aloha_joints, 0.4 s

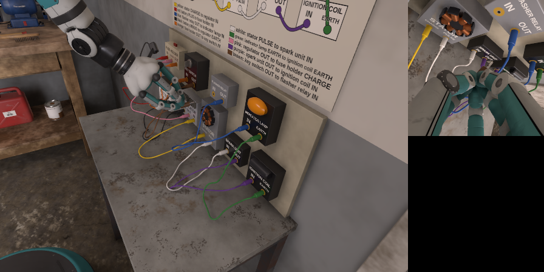R joints 17 25 126 41 -25 60, 605 -243 221, 60 -48 -64, -57 -82 8, 4, tips 0 -9 148, 8 -1 148, 3 8 150, -8 10 147, -11 -5 146. Torso joints 750. Base. Camera 216 -711 553, 59 55 -59, 71 -70 5
[0.303, 0.439, 2.206, 0.712, -0.441, 1.053, 0.03, 0.000, -0.009, 0.148, 0.008, -0.001, 0.148, 0.003, 0.008, 0.150, -0.008, 0.010, 0.147, -0.011, -0.005, 0.146, 0.750, 0.000, 0.000, 0.000]

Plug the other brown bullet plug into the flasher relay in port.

[0.339, 0.500, 2.099, 0.488, -0.372, 1.108, 0.00, 0.000, 0.002, 0.141, -0.007, 0.002, 0.138, -0.007, -0.008, 0.140, 0.001, -0.001, 0.139, 0.001, 0.001, 0.139, 0.750, 0.000, 0.000, 0.000]
